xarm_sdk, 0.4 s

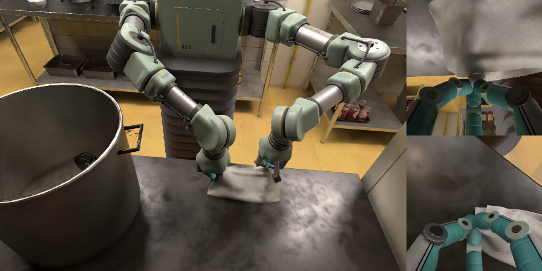R 478 85 62, -24 0 -97, -6 100 1, 0, tips 0 -4 147, 7 3 146, -7 3 146. L 440 253 90, -29 0 -96, 45 -88 -14, 0, tips 0 6 146, 6 -5 146, -4 -3 147. Camera 960 82 693, -72 -4 -70, -9 100 3
right.set_servo_cartesian([478.2, 84.6, 61.9, 179.3, -13.6, -176.7])
right.set_gripper_position(0)
right.move_thumb(0.0, -3.6, 147.1)
right.move_index(7.1, 3.3, 146.3)
right.move_middle(-6.5, 3.3, 146.3)
left.set_servo_cartesian([440.4, 253.0, 89.7, -172.0, 14.8, 28.8])
left.set_gripper_position(0)
left.move_thumb(0.0, 5.5, 146.2)
left.move_index(5.6, -5.0, 146.2)
left.move_middle(-3.6, -2.9, 147.2)

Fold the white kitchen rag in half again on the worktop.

right.set_servo_cartesian([475.3, 84.3, 71.1, 179.1, -16.1, -176.6])
right.set_gripper_position(272)
right.move_thumb(0.0, 27.3, 123.2)
right.move_index(-28.1, -15.9, 113.2)
right.move_middle(28.4, -16.7, 112.3)
left.set_servo_cartesian([439.8, 254.0, 96.1, -171.3, 15.8, 29.0])
left.set_gripper_position(271)
left.move_thumb(0.0, -23.9, 124.8)
left.move_index(-27.5, 15.7, 113.2)
left.move_middle(31.6, 18.4, 110.4)
